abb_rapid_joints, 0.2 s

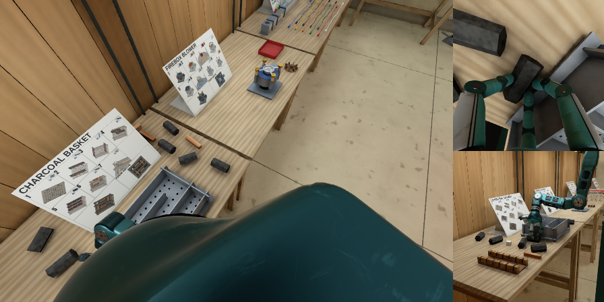R joints -24 3 96 40 -96 97, 345 192 42, 1 0 -100, 38 -92 0, 31, tips 0 -38 153, 14 8 154, -14 8 153. Torso joints 830. Base. Camera 80 -46 850, 38 -35 -86, -67 -74 0
MoveAbsJ [-23.7,3.0,96.2,40.0,-96.0,96.7], vmax, fine, tool0;
g_MoveTo 30.9;
Set_thumb [0.0,-38.3,153.1];
Set_index [14.5,8.4,153.6];
Set_middle [-14.1,8.1,153.0];
Set_torso [830.4];
Set_base [0.0,0.0,0.0];

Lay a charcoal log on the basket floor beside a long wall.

MoveAbsJ [-23.6,3.1,97.2,40.2,-97.0,97.4], vmax, fine, tool0;
g_MoveTo 20.8;
Set_thumb [0.0,-36.1,152.1];
Set_index [8.0,4.4,152.1];
Set_middle [-8.6,5.1,152.0];
Set_base [0.1,0.0,0.0];
